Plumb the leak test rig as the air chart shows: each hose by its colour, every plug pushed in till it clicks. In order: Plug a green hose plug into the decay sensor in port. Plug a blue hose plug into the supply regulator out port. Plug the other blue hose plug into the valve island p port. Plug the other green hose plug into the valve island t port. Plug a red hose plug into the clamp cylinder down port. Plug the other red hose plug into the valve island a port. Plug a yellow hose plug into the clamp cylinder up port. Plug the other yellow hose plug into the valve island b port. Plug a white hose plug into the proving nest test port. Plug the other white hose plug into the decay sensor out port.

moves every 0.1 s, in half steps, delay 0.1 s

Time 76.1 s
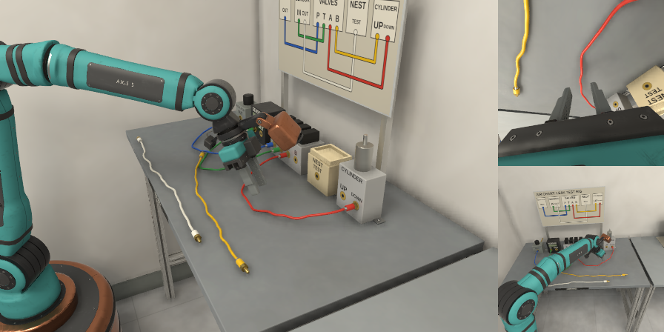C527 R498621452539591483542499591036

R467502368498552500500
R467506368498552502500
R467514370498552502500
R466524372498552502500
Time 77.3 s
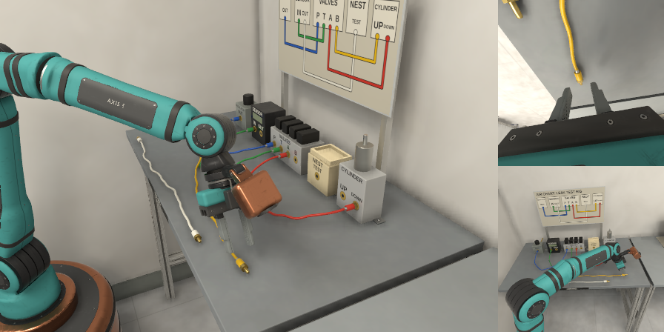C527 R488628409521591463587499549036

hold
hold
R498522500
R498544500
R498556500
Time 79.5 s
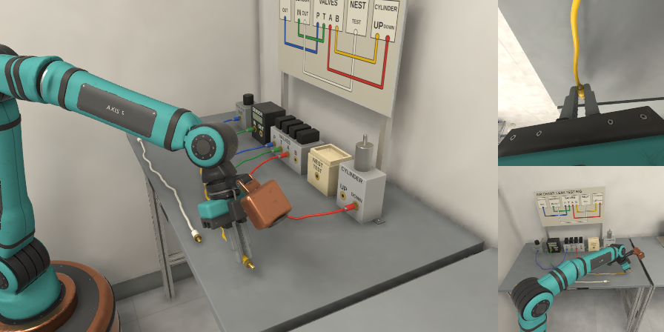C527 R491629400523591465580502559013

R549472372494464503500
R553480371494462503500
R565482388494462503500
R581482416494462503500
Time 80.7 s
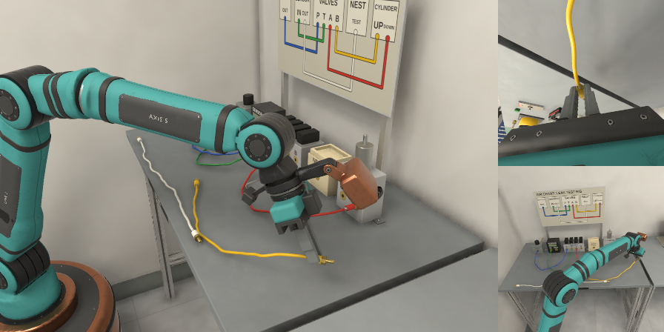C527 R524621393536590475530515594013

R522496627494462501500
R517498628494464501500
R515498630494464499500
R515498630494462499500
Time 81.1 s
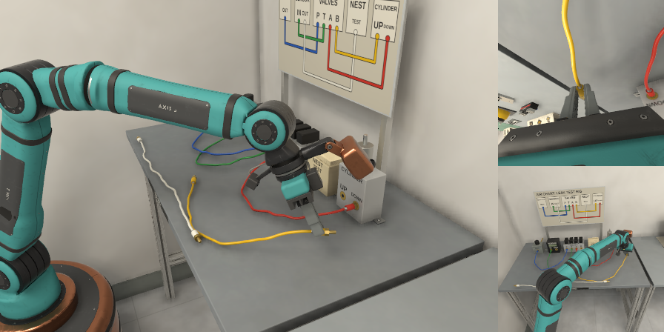C527 R528621413540589479509519598013

R515498630494462499500
R517498630494462499500
R517500628494462499500
R522506625494462499500
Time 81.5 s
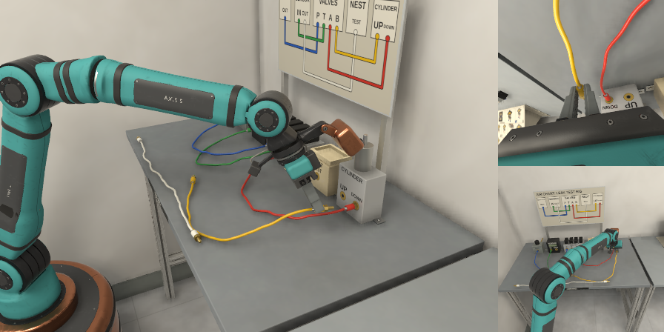C527 R531621434544588484489523597013

R529524611494462499500
R539540596496464498500
R544546567496468498500
R542540540496472498500
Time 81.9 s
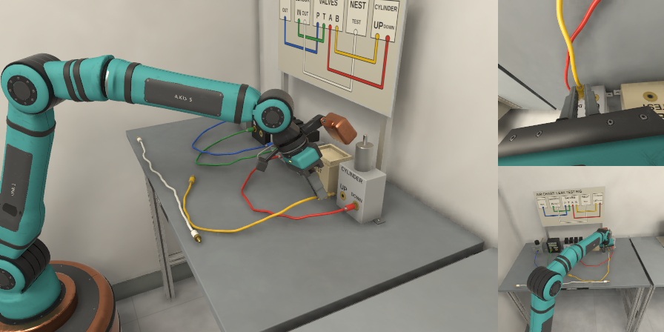C527 R537626452547588491469526591013

R528524519
hold
hold
hold
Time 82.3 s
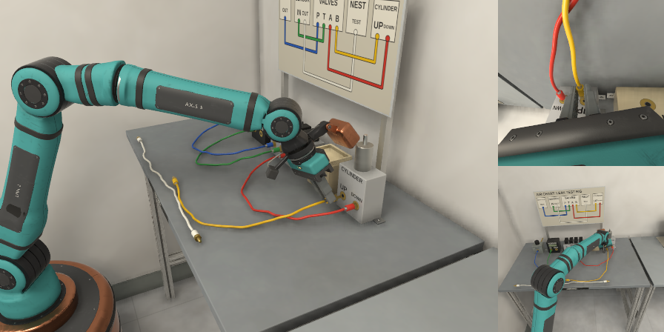C527 R541630455548587494461527588013

R498498500
R498498500500498500500
hold
hold
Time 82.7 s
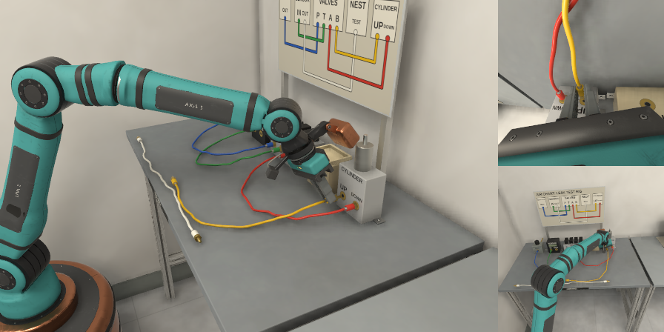C527 R541630455548587495460527587013

hold
hold
hold
hold
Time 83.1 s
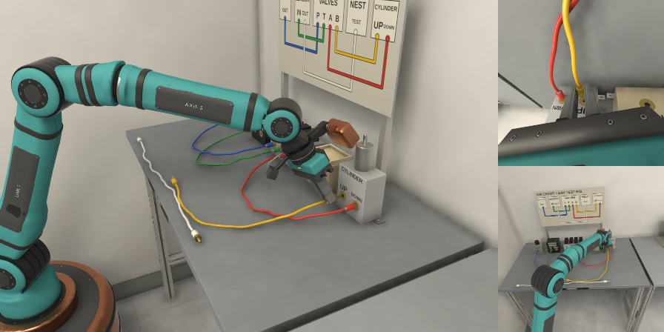C527 R541630455548587495460527587013

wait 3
R500496502
R504496504
R509496507
R511496507
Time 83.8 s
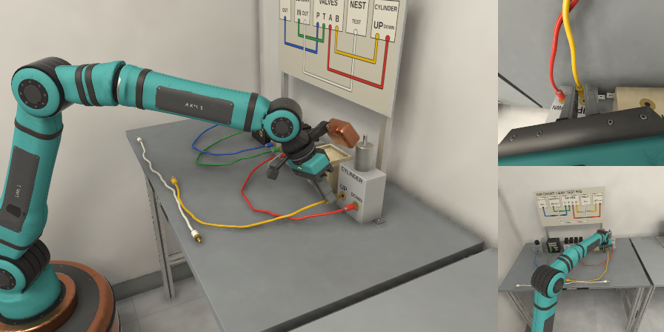C527 R542630455548587495460527587013

R511496507500500498500
R511496507
R511496507
R515496508502500496500
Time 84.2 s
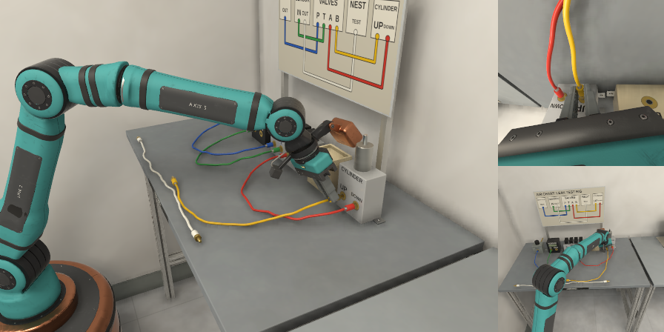C527 R544630456548587495460527587013

R517496510
R515496508
R517496510
R519496510501498492500
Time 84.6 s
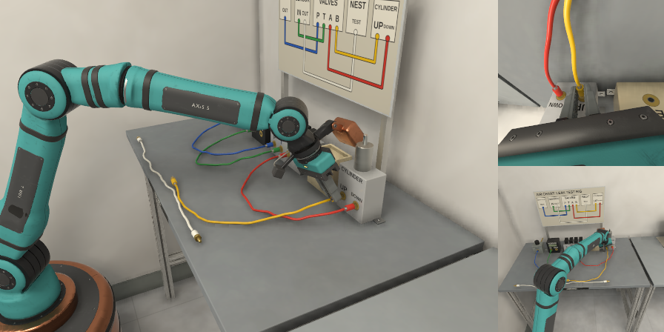C527 R545630457548587495460527588013

R515496508503498490500
R506496503
R502494500500500496500
R496494498498502502500
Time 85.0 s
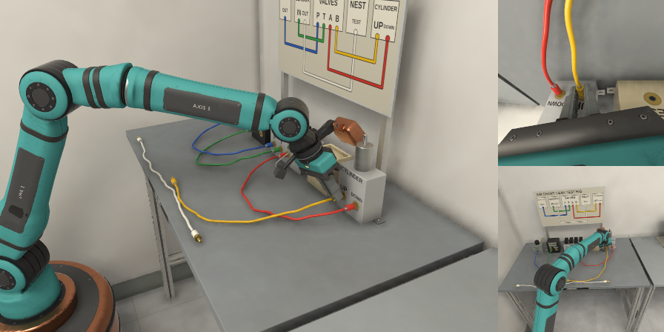C527 R546630457550587496460527587013

R494494499
hold
hold
hold
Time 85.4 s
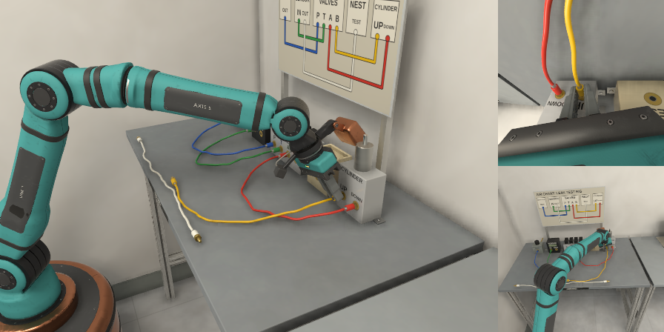C527 R546630457549587495460527588013

R496494500500500500519
hold
hold
hold
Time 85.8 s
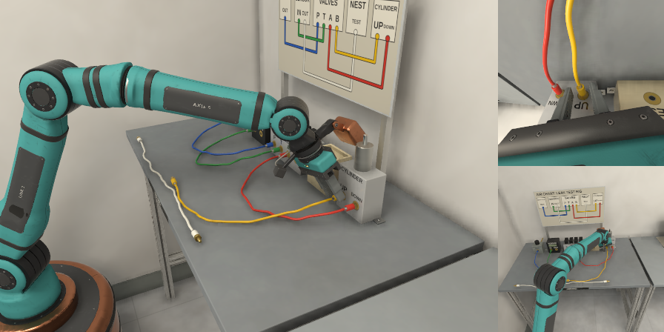C527 R546630457549587495460527588032

R494490503
R483474506
R465458513500496500500
R438446522502488500500
R413448530504476502504
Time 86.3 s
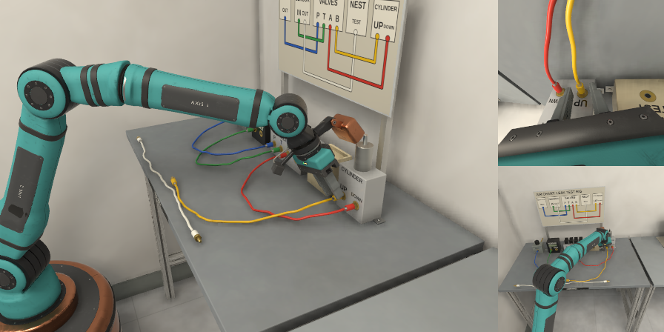C527 R544627458549587495460527587032

R396460536506466503500
R388476539506458505500
R383490543508454505500
R383496543507452507500
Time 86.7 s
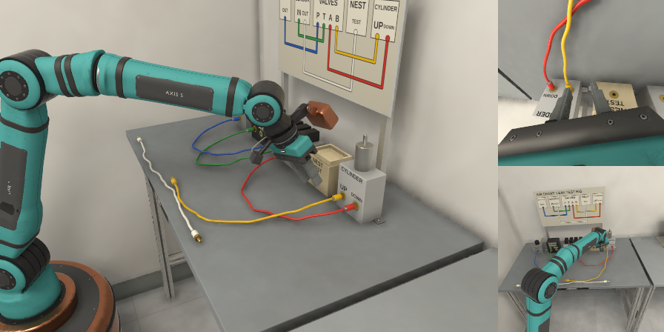C527 R529621463548588505446525580036

R381498543507452507500
R381498543507452507500
R381500545505452509500
R381500545505452509500
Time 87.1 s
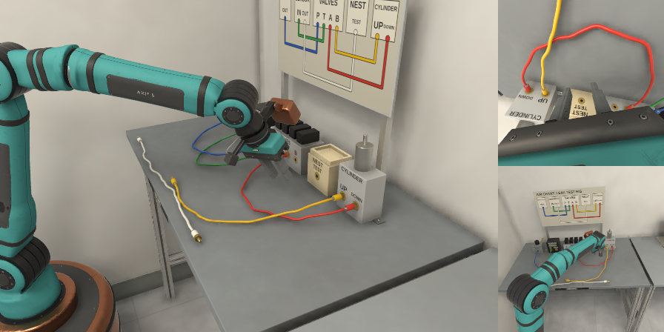C527 R511621469542588520426521564036

R381500545505452509500
R381498545505452509500
R381498545505452511500
R383498545503450510500
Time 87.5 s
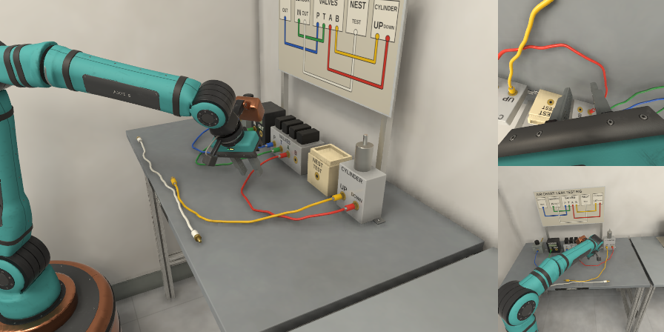C527 R492621476532589532411516543036

R383500545503450510500
R383500545503452510500
R381500545503452510500
R381502545501452512500
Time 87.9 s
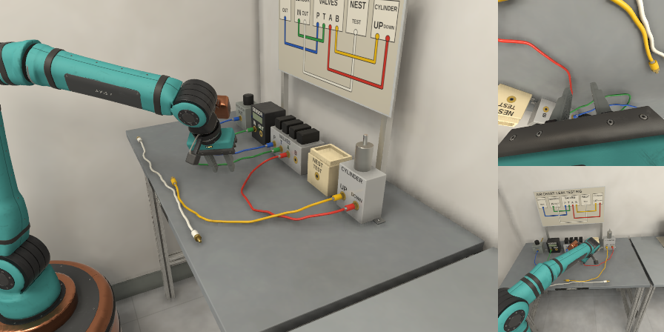C527 R474621483518590540402512518036

R383508545501452512500
R383516545499452512500
R385522545499452510500
R393528542499452510500
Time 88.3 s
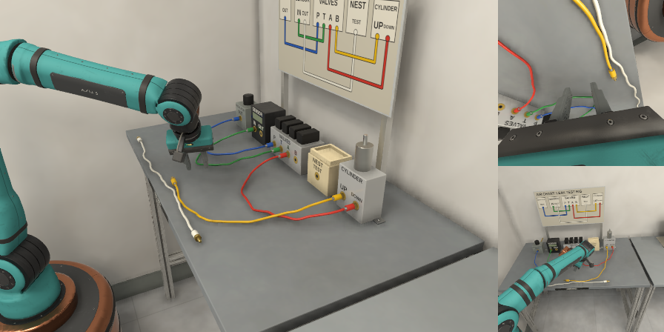C527 R456622490502590543401506492036

R410528535499458508500
R433524526499466508500
hold
hold
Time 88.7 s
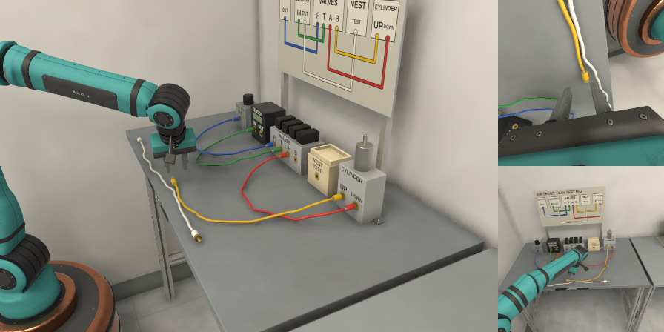C527 R441627496488591541405502468036

R492500501
hold
hold
hold
hold
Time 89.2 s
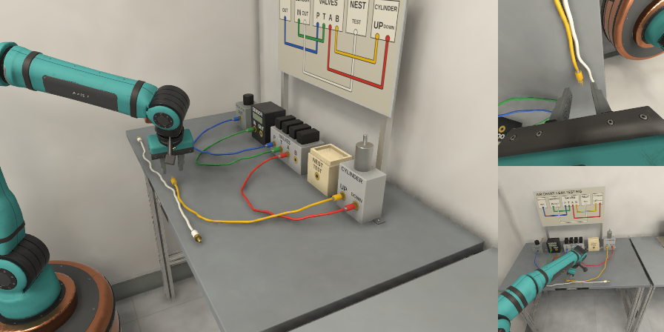C527 R438628497485590540407501464036

R497524506498500500485
R497546512
R497560512
R497554508
R498536500
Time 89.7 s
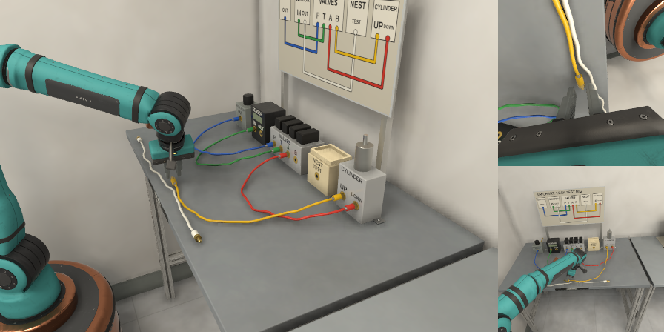C527 R438633498485591539407500464021

R501518494
R501506492
hold
hold
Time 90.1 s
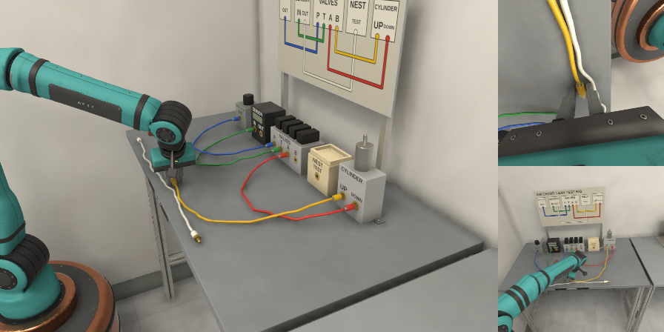C527 R438638498485591540407500464021

hold
hold
R498490498
R498478498
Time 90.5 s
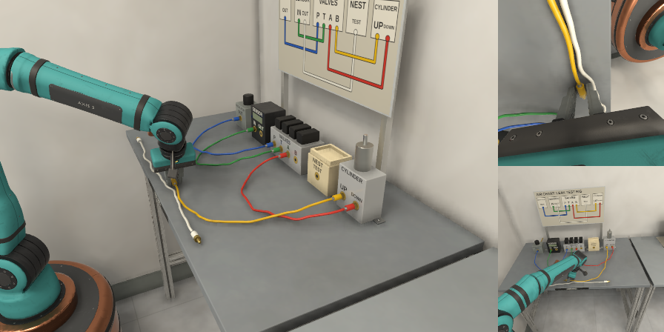C527 R439638498485591540407500464021

R498460500
R498448500
R498448500
R498456500
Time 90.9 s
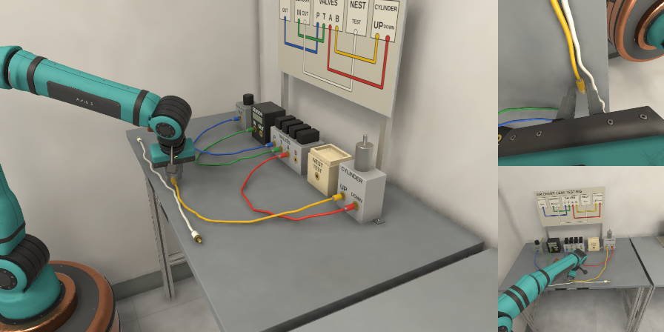C527 R439633497485591539407500464021

R498472500
hold
hold
hold
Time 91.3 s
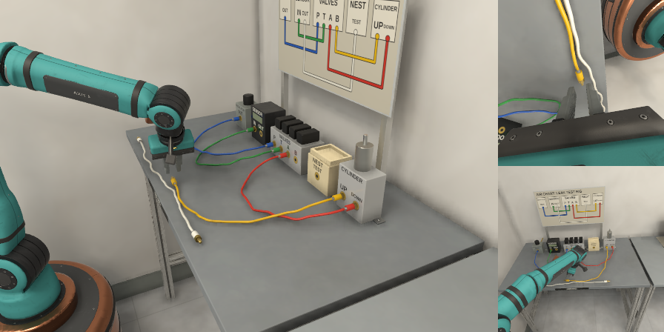C527 R439628497485591539407500464021

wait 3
R497518506500500500505
R499536512
R499548512
R501544508
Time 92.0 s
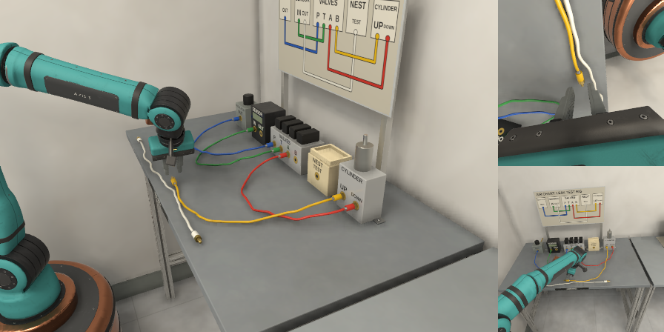C527 R439630498485591539407500464026

R504530504
R506514505
R510504503
R508500503
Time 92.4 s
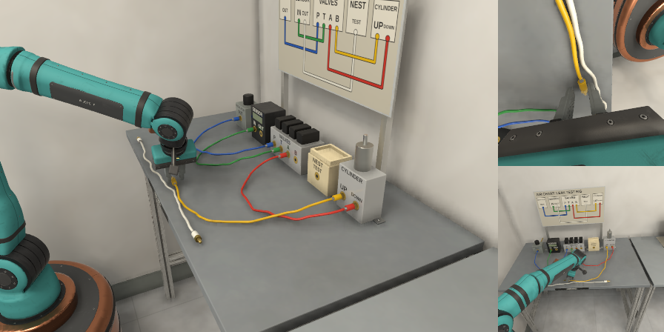C527 R439636499485591539407500464026

R506504497
R503510494
R499510494
hold
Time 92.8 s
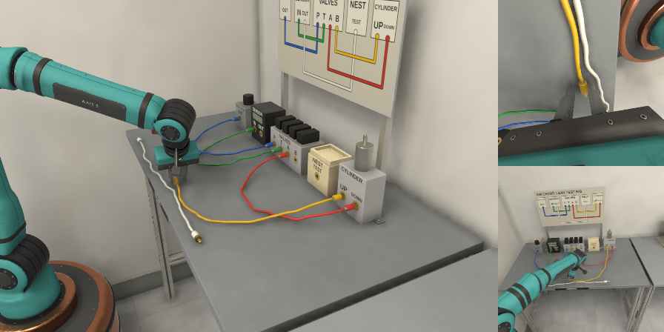C527 R441637499485591539407500464026

hold
R498498500
hold
hold
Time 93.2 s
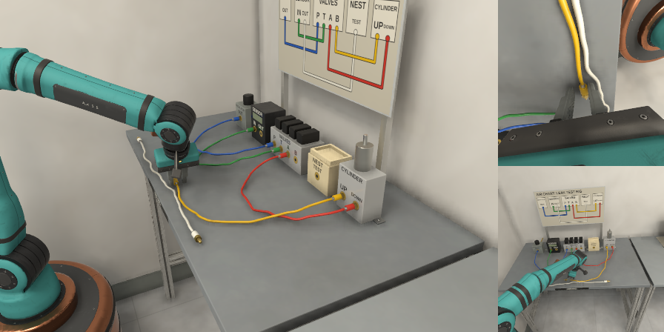C527 R441638498485591539407500464026

hold
R498496500500500500474
hold
hold
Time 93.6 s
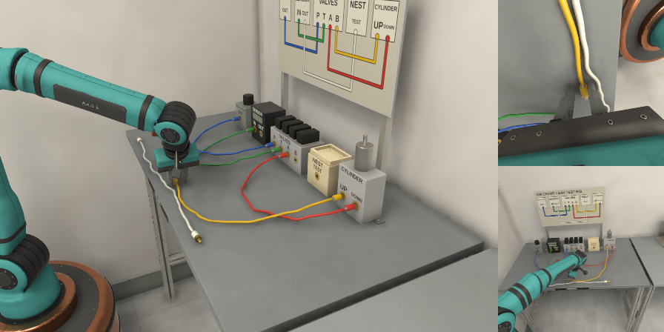C527 R441638498485591539407500464017

R498498500
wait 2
R496476500500510498500
R498454498500522498500
R510424497500534498500
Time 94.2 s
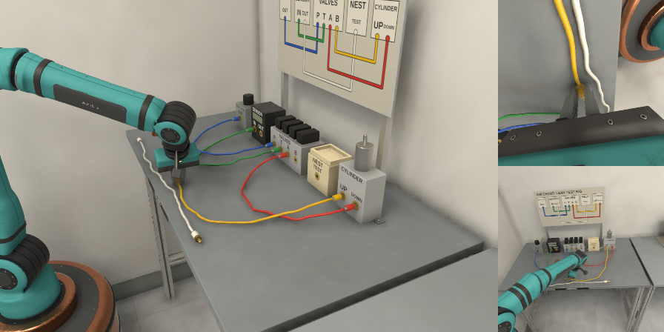C527 R441638498485591540406500465013

R528412499500544500500
R558422500500548500500
R580442500500552500500
R598468502498552500500
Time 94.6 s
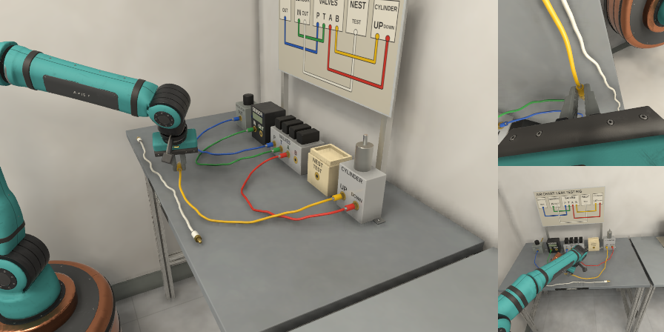C527 R445626498494591542401500486013

R606484502498552498500
R610492505498552498500
R612496507500552498500
R612498509500552498500
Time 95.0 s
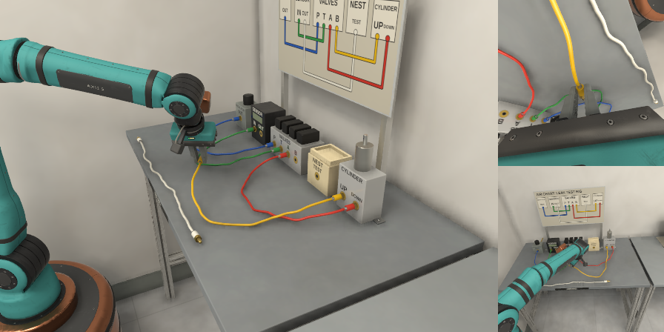C527 R461622498506591540401500515013

R612498509500552498500
R612496509498552498500
R612496509498552498500
R613496511498552498500
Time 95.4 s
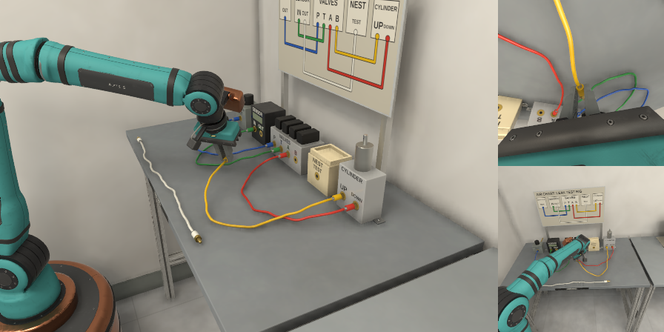C527 R480622499517591537410499543013

R615498513498552498500
R615502515498552500500
R613508517498554500500
R604524522500554500500
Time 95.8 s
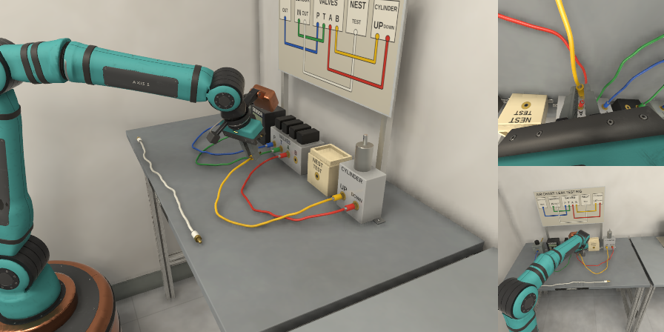C527 R498621501526592530426499567013

R592540527500552498500
R569544529498546498500
R549538529498538498500
R528522521498526498500
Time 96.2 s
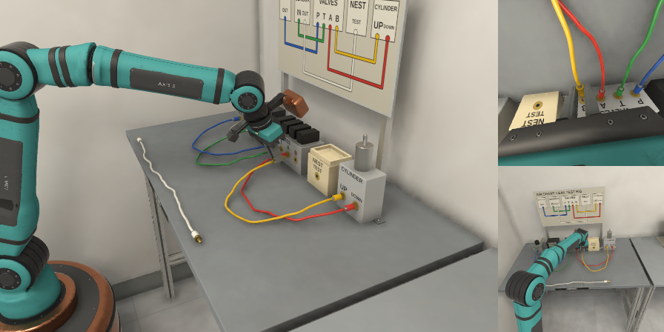C527 R514627505533592521448499586013

hold
R502502504
hold
hold
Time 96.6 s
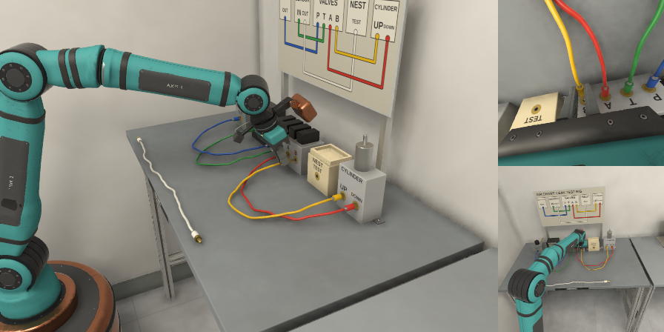C527 R518630507536592516458500591013

hold
hold
R498498502500500502500
R500498502
R504498504
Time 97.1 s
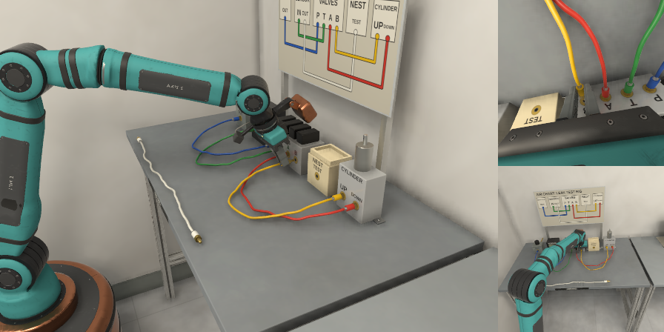C527 R518630507535592516458500591013

R508498505
R509498507
R511498507
R511496507500500498500
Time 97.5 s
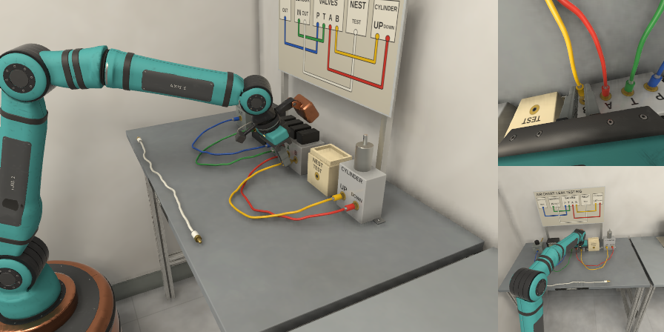C527 R519630508535592516458500591013

R511496507
R513498507500500496500
R515496510
R515496510502500496500
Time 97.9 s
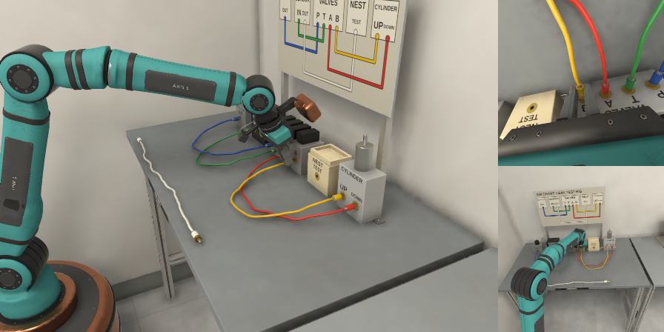C527 R521630509535592516458500591013

R517496510
R517496510503500492500
R515498508503500490500
R508498505
